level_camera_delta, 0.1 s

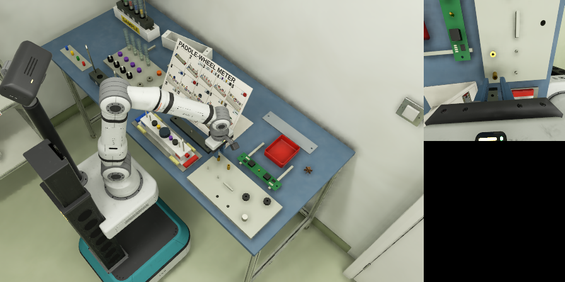R 31 1300 827, 0 100 0, -72 0 -70, 25. Base. Camera 1356, 0 83 56, 100 0 0

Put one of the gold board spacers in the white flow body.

R500502500500500500500 B500500500
